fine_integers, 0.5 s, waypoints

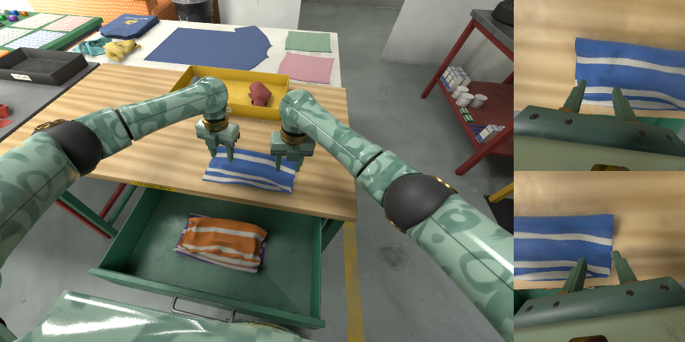R 547 -7 900, 0 0 -100, 15 -99 0, 46. L 555 196 905, 0 0 -100, -18 -98 0, 46. Base. Head 10 52. Camera 127 13 1406, 61 11 -79, 17 -99 0
54713,-663,89999,31320,2337,20,4634,55528,19619,90457,-31245,2878,46,4617,0,0,0,1733,9071

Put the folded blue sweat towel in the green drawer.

54715,381,87917,31329,2345,46,4634,55542,20795,88084,-31252,2866,46,4617,1,-11,-1,1730,9072
